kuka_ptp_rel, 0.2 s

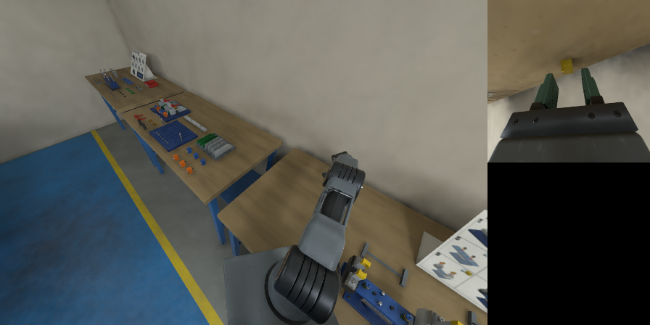R joints 44 74 50 -43 37 -105, 500 -533 39, 2 -58 -81, 100 3 0, 41. Torso joints 585. Base. Head -10 46. Camera 19 153 763, 68 -12 -72, -17 -98 0

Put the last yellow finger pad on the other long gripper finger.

PTP_REL {A1 0.03, A2 1.20, A3 -0.89, A4 -0.32, A5 -0.26, A6 0.37}
